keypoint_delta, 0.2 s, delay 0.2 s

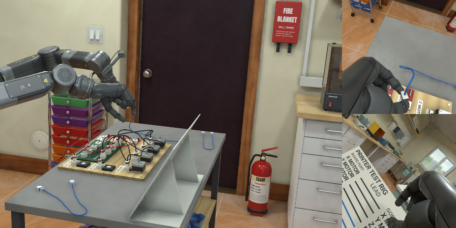R -112 347 1316, 54 84 9, 76 -53 38, 10, tips 15 29 124, 15 65 125, 6 43 74, -10 40 66, -21 39 59. L -168 446 1895, 65 75 -9, 31 -37 -88, 3, tips 16 -35 124, 16 -60 126, 6 -45 63, -10 -43 56, -22 -42 52. Base. Camera 1498, 1 25 97, 100 -5 0

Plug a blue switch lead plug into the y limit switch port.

R500500500500501500500501500t500500500i500500500m500500500r500500500l500500500 L514555498482511491501497487t501491497i501508497m500500501r500500500l500500499 B500500500
